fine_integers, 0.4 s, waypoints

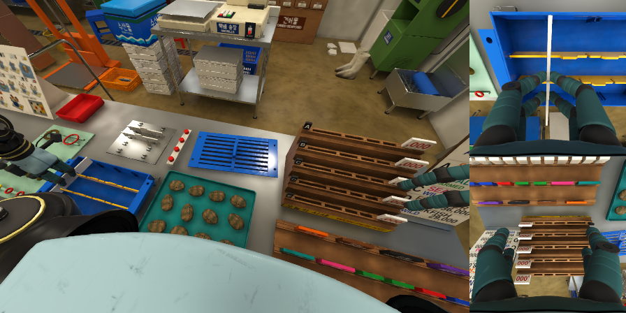R 283 -312 313, 0 0 -100, 0 100 0, 112, tips 19 -66 131, 19 66 131, -19 66 131, -19 -66 131. L 194 617 94, -8 0 -100, -1 -100 0, 0, tips 19 8 130, 19 -7 131, -19 -8 131, -19 7 131. Base. Camera 124 18 568, 52 14 -84, 25 -97 0
28329,-31185,31258,-1,-31397,20,11170,1858,-6588,13114,1857,6574,13119,-1857,6572,13120,-1857,-6572,13120,19425,61689,9442,31382,-126,-1260,0,1863,780,13016,1857,-684,13117,-1857,-750,13107,-1857,708,13095,0,0,0

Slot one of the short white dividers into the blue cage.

28328,-31190,31253,-2,-31407,13,11170,1857,-6583,13117,1857,6567,13123,-1857,6567,13123,-1857,-6567,13123,19762,61657,8432,31369,173,-1278,0,1863,-308,12510,1857,1204,12094,-1857,1070,12146,-1857,-1172,12076,11,-12,-1
